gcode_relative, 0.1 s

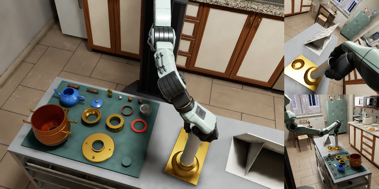R 725 358 275, -1 0 -100, 4 100 0, 44, tips 20 24 149, 31 87 150, 8 87 150, -13 50 68. Base. Camera 1274 298 1093, -61 -18 -77, -33 94 4

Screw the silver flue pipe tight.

G91 G1 X0.4 Y-0.2 Z0.0 A0.0 B0.0 C-4.1 S29.3
M100 (ring) 0.0 1.9 -0.5
